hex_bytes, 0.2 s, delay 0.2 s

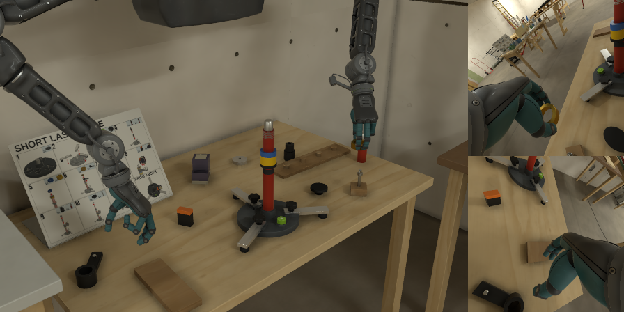R -275 671 1014, -39 92 -8, 92 39 -4, 66, tips 15 6 125, 23 87 125, 6 87 125, -10 40 66. L 353 601 1359, 0 100 0, -2 0 100, 42, tips 16 -17 124, 24 -73 125, 6 -74 125, -10 -43 56. Base. Camera 805, -1 42 91, 100 2 0

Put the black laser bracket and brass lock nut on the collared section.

8037C684B8278086A54FA800800800800800800800800800800800800800800800800800800B7B800800800800800800800800800800800800800800800
